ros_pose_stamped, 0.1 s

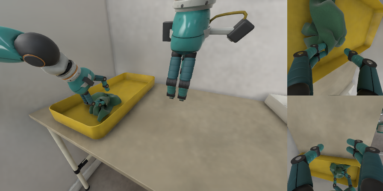R 445 60 188, 26 0 -97, -97 0 -26, 59, tips 0 -38 145, 12 37 146, -12 37 146. L 458 361 81, 62 0 -79, 79 0 62, 45, tips 0 32 145, 12 -31 147, -12 -30 147. Base. Head 26 29. Camera 190 40 287, 79 38 -48, 44 -90 0
right_pose: {position: {x: 0.4452, y: 0.0605, z: 0.1883}, orientation: {x: -0.702, y: 0.700, z: -0.091, w: 0.093}}
right_gripper: {position: 0.0586}
right_thumb: {thumb_x: 0.0000, thumb_y: -0.0384, thumb_z: 0.1453}
right_index: {index_x: 0.0115, index_y: 0.0373, index_z: 0.1465}
right_middle: {middle_x: -0.0115, middle_y: 0.0374, middle_z: 0.1465}
left_pose: {position: {x: 0.4579, y: 0.3605, z: 0.0811}, orientation: {x: 0.670, y: 0.667, z: 0.230, w: 0.231}}
left_gripper: {position: 0.0454}
left_thumb: {thumb_x: 0.0000, thumb_y: 0.0318, thumb_z: 0.1452}
left_index: {index_x: 0.0115, index_y: -0.0311, index_z: 0.1468}
left_middle: {middle_x: -0.0115, middle_y: -0.0302, middle_z: 0.1469}
base: {forward: 0.0000, left: 0.0000, turn_left: 0.000}
head: {pan: 0.451, tilt: 0.500}

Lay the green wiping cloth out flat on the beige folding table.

right_gripper: {position: 0.0592}
right_thumb: {thumb_x: 0.0000, thumb_y: -0.0387, thumb_z: 0.1453}
right_index: {index_x: 0.0115, index_y: 0.0375, index_z: 0.1462}
right_middle: {middle_x: -0.0115, middle_y: 0.0382, middle_z: 0.1462}
left_pose: {position: {x: 0.4560, y: 0.3596, z: 0.0784}, orientation: {x: 0.670, y: 0.667, z: 0.230, w: 0.231}}
left_gripper: {position: 0.0455}
left_thumb: {thumb_x: 0.0000, thumb_y: 0.0325, thumb_z: 0.1451}
left_index: {index_x: 0.0115, index_y: -0.0309, index_z: 0.1466}
left_middle: {middle_x: -0.0115, middle_y: -0.0302, middle_z: 0.1464}
base: {forward: 0.0000, left: 0.0002, turn_left: 0.000}
